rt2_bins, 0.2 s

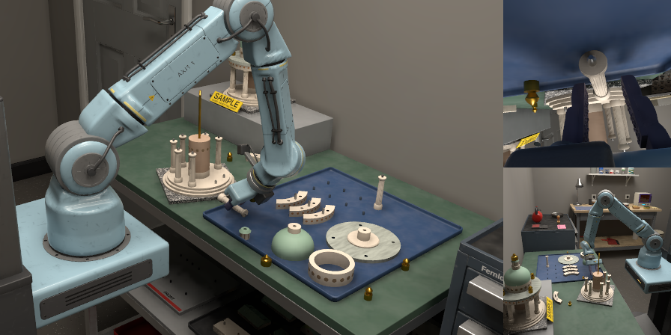R 454 -3 33, -6 62 -78, -100 -9 0, 31. Camera -429 -1001 729, 61 67 -42, 75 -66 5

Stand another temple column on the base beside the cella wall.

0 126 129 119 128 128 128 192
